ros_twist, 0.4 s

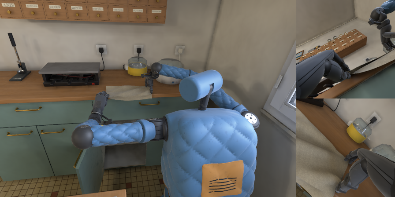R 622 196 896, 2 -6 -100, 99 10 1, 80, tips 16 -1 124, 28 95 125, 6 97 125, -17 91 121. L 538 494 891, 94 -26 -20, -20 5 -98, 0, tips 16 -38 125, 24 -51 125, 6 -50 125, -13 -47 121. Camera -451 408 1462, 84 -16 -51, -16 -99 5

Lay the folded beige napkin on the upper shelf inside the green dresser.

right_twist: {linear: {x: -0.009, y: -0.002, z: 0.000}, angular: {x: 0.00, y: 0.00, z: 0.00}}
right_gripper: {position: 0.096}
right_thumb: {thumb_x: 0.002, thumb_y: -0.021, thumb_z: -0.004}
right_index: {index_x: 0.003, index_y: 0.021, index_z: -0.004}
right_middle: {middle_x: 0.000, middle_y: 0.017, middle_z: 0.000}
right_ring: {ring_x: -0.004, ring_y: 0.030, ring_z: 0.000}
left_twist: {linear: {x: 0.000, y: 0.000, z: 0.000}, angular: {x: 0.00, y: 0.00, z: 0.00}}
left_gripper: {position: 0.000}
left_thumb: {thumb_x: 0.000, thumb_y: 0.000, thumb_z: 0.000}
left_index: {index_x: 0.000, index_y: 0.000, index_z: 0.000}
left_middle: {middle_x: 0.000, middle_y: 0.000, middle_z: 0.000}
left_ring: {ring_x: 0.000, ring_y: 0.000, ring_z: 0.000}
